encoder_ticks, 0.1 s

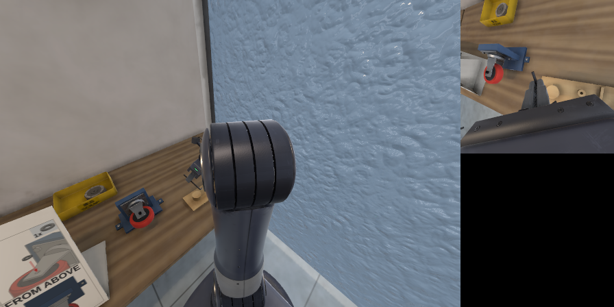R joints 38 10 103 41 67 -75, 419 -105 128, 44 43 -79, 41 -88 -25, 4. Torso joints 346. Base. Camera 1 91 585, 55 -57 -61, -72 -70 0
2475,2160,3226,2518,2809,1194,4,346,0,0,2048

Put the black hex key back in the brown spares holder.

2498,2165,3209,2454,2796,1039,0,346,0,0,2048
